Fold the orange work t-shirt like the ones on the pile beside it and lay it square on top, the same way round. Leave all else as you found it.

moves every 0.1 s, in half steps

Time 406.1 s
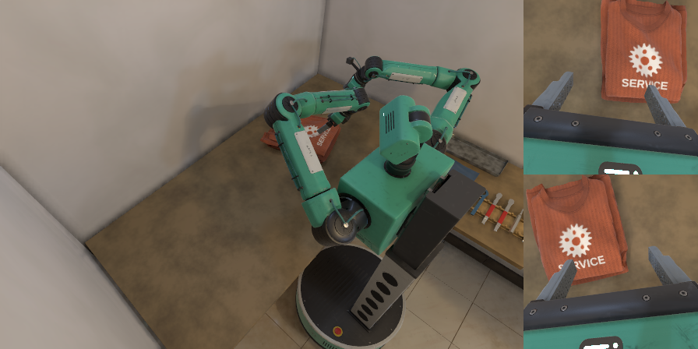C551 R588745565452583529550499586101e704709530 L563745513452583529553500585100e513673449

R509446504508504512505 L495448474508504512506e510460478
R507450504508504512500 L495452474508504512500
R507454502507504510504 L495456476507502510504
R507458502505504511500 L496462478505502509500
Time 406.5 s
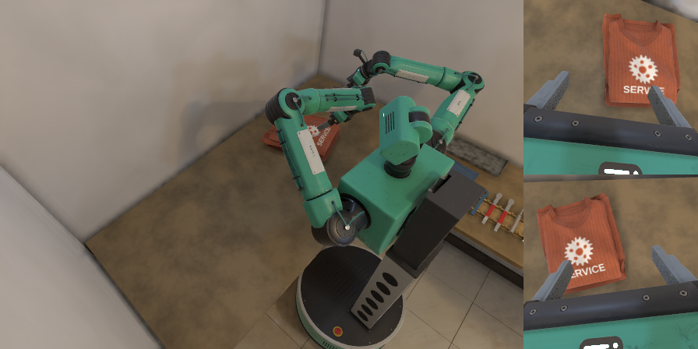C551 R590735566446577534553499585110e708711527 L562735508446577535555500584110e515665444

R506466500505504509500 L496468480504502507500
R504480499 L499480488504502505500
hold
hold
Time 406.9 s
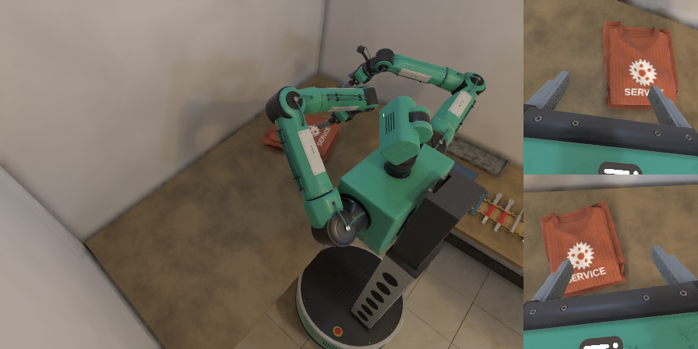C551 R591731567444575536554500584110e710712526 L562732506444574537556500583110e515662442

hold
hold
hold
hold
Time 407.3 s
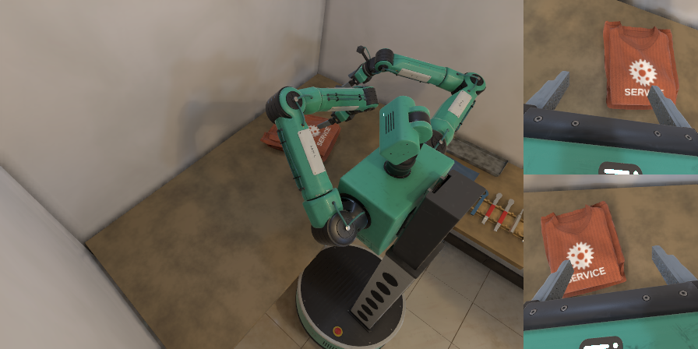C551 R591731567444575536554500584110e710712526 L562732506444574537556500583110e515662442

hold
hold
hold
hold
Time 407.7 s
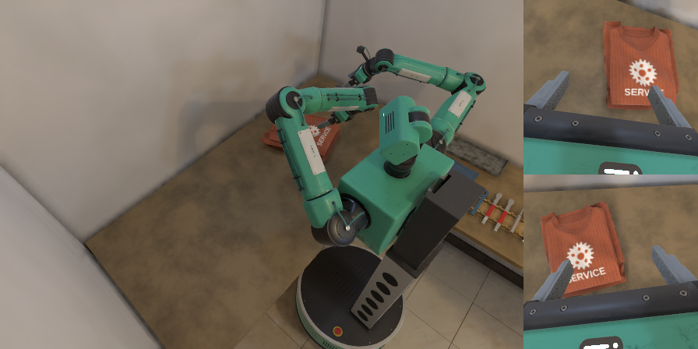C551 R591731567444575536554500584110e710712526 L562732506444574537556500583110e515662442

done
